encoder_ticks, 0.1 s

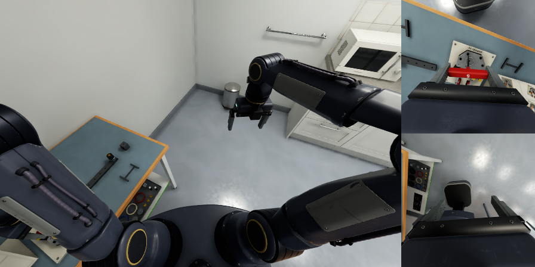R joints -3 7 13 97 -21 83 20, 395 -207 370, 0 0 -100, 0 -100 0, 110. L joints -1 23 -86 114 27 47 158, 164 530 172, -1 -1 -100, -96 28 1, 83. Torso joints 586. Base. Camera 48 -5 774, 62 -5 -78, -8 -100 0
2009,2131,2195,3146,1809,2990,2278,110,2037,2311,1068,3346,2354,2580,3842,83,586,0,0,2048

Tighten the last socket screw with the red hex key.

2009,2131,2195,3146,1809,2990,2278,110,2035,2311,1066,3346,2354,2580,3843,73,586,0,0,2048
